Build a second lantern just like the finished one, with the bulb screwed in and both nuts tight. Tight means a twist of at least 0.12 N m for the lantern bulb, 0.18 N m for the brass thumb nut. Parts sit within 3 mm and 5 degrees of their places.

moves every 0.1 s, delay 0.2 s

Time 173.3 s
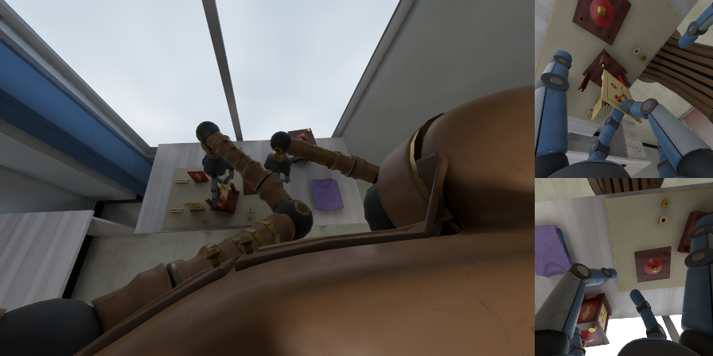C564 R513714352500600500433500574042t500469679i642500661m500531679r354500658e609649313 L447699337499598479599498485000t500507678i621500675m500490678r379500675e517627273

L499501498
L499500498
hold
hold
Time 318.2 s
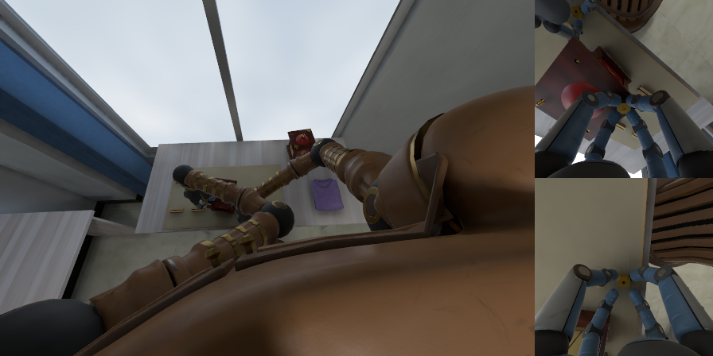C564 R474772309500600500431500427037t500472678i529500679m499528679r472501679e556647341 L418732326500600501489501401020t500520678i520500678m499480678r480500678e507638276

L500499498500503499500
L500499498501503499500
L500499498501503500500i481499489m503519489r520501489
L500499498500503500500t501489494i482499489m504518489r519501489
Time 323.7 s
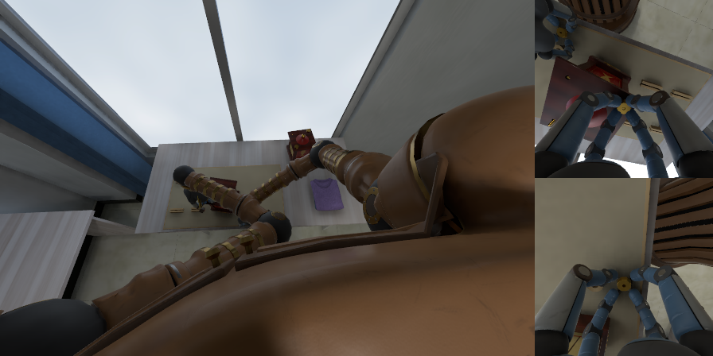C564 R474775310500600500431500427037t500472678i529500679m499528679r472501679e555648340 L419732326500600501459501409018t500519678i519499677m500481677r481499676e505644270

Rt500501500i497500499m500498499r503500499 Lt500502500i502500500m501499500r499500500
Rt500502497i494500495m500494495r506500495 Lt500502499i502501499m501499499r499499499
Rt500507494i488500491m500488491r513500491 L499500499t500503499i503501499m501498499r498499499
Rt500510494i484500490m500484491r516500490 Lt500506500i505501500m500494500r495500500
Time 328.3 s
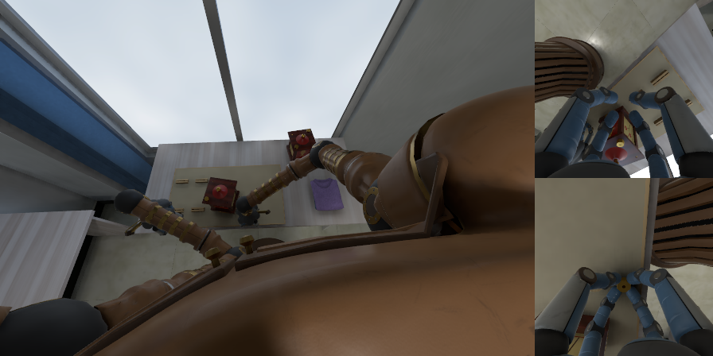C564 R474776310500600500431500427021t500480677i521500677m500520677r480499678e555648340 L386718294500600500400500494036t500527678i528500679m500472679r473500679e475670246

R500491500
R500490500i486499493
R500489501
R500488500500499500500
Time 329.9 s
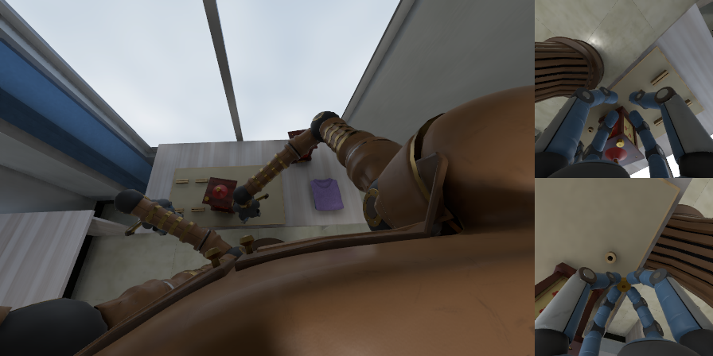C564 R474748312500600501470500405021t500479677i521500678m500520677r480499678e553627357 L386718294500600500400500494036t500527678i528500679m500472679r473500679e476670246

R503480504500483500500
R502481504500483500500
R500481505500483500500
R499482508500483499500
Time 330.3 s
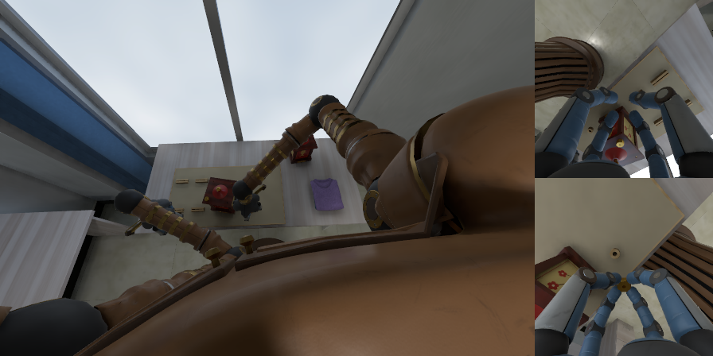C564 R476738314500600500501500400021t500480677i521500678m500520677r480500678e549613365 L386718294500600500400500494036t500527678i528500679m500472679r473500679e476670246

R498483510500483499500
R495483514500483500500
R493482519500483500500e488468509
R491483521499483500500e486466508
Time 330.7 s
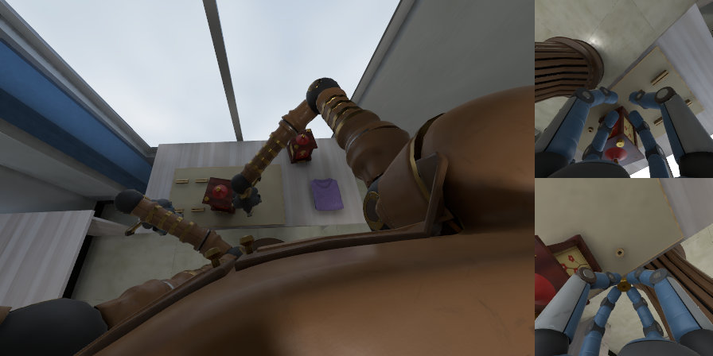C564 R475732318500600500523500403021t500480677i521500678m500520677r480500678e545604368 L386718294500600500400500494036t500527678i528500679m500472679r473500679e476670246

R490486522499483500500e489471506
R488489523500483500500e499487503
R488491522500483500500e502495501
R488494519500483500500e494491501
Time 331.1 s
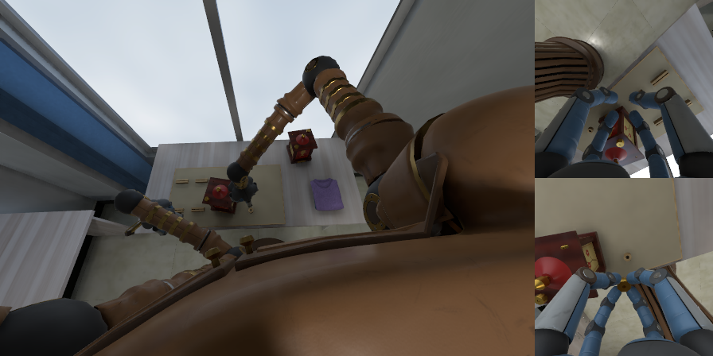C564 R471724328500600500551500414021t500480677i521500678m500520677r480500678e541590372 L386718294500600500400500494036t500527678i528500679m500472679r473500679e476670246

R485496516501483500500e485490500
R484498514501483500500e491499499
R484498513500483500500e499505499
R485499513500483500500e495502499
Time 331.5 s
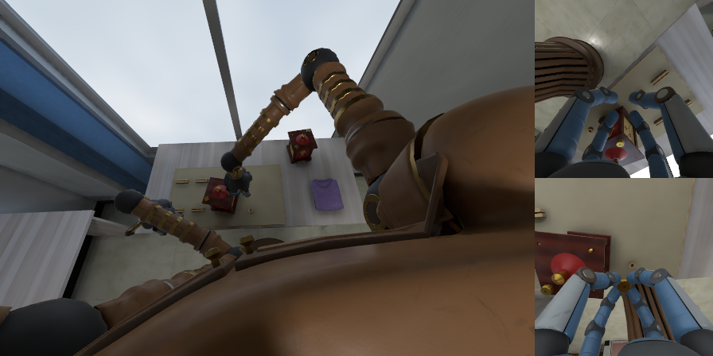C564 R464722337500600500572500431021t500480677i521500678m500520677r480500678e537587372 L386718294500600500400500494036t500527678i528500679m500472679r473500679e476670246

R485499513501483501500
R485499512501483501500
R486500511500483500500i486501492m499487493r514498492
R487500510500484500500
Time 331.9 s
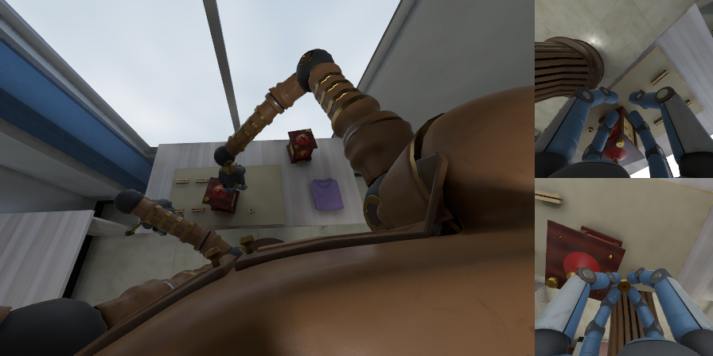C564 R457722343500600500588500452021t500480677i521500678m500520677r480500678e533587371 L386718294500600500400500494036t500527678i528500679m500472679r473500679e476670246

R488500509500486500500
R491500506500489500500
R494500504501492501500
R496502504501494501500
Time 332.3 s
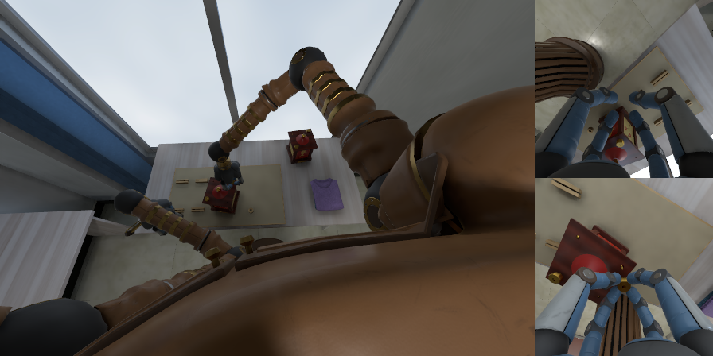C564 R452722347500600500596500472021t500480677i520501677m500520677r480499678e529586371 L386718294500600500400500494036t500527678i528500679m500472679r473500679e476670246

R497504503500496500500
R499506501500497500500
R500506500t500509495i486499493m501487493r514500492
R500504499500499500500
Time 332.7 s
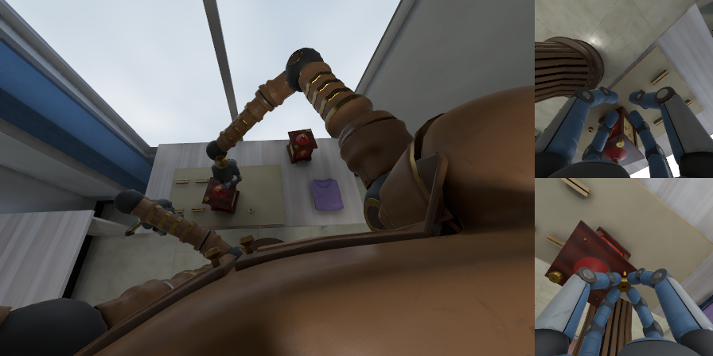C564 R450724349500600500598500481021t500480677i520501677m500520677r480499678e527586370 L386718294500600500400500494036t500527678i528500679m500472679r473500679e476670246

hold
hold
hold
hold
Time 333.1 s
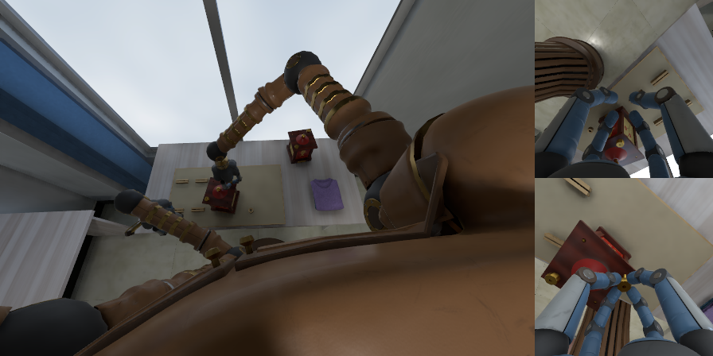C564 R450726349500600500599500484021t500480677i521500678m501520677r481500677e527588370 L386718294500600500400500494036t500527678i528500679m500472679r473500679e476670246

hold
R501499499
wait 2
R501500499
R501501500e496500499
R502502500
R501502500
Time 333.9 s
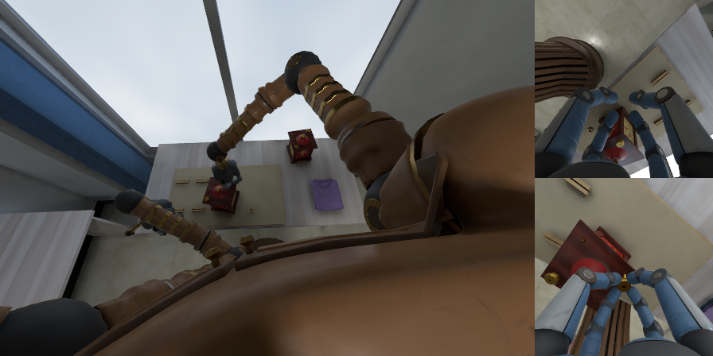C564 R450726349500600500599500483021t500480677i521500678m501520677r481500677e527588370 L386718294500600500400500494036t500527678i528500679m500472679r473500679e476670246

R501503500
R501503500
R501502499
R500501499
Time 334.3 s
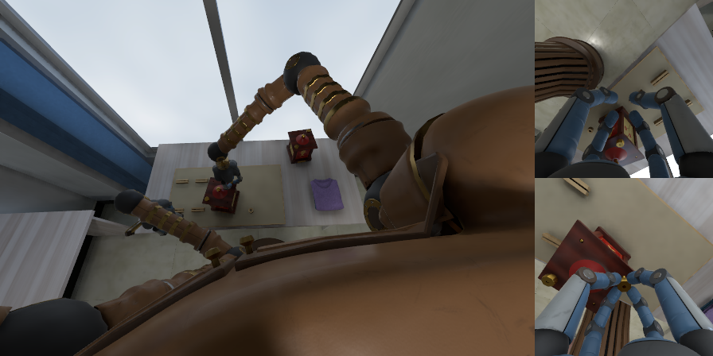C564 R450728350500600500599500483021t500480677i521500678m501520677r481500677e526589369 L386718294500600500400500494036t500527678i528500679m500472679r473500679e476670246

R499501500m499486493r513499493
R500501500
R501501499
hold
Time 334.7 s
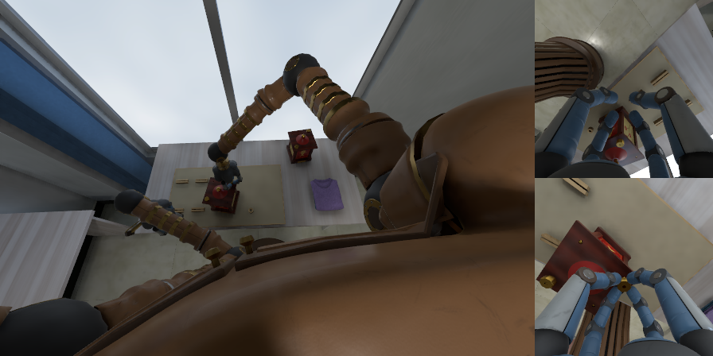C564 R450729350500600500599500483021t500480677i521500678m500520678r480500677e526589369 L386718294500600500400500494036t500527678i528500679m500472679r473500679e476670246

R501501499
R501501499
R501501499
R501501498
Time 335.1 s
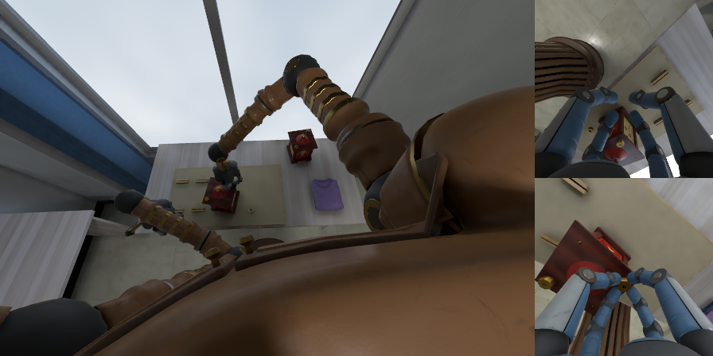C564 R450729350500600500599500483021t500480677i521500678m500520678r480500677e526590369 L386718294500600500400500494036t500527678i528500679m500472679r473500679e476670246

R501499499
hold
hold
hold
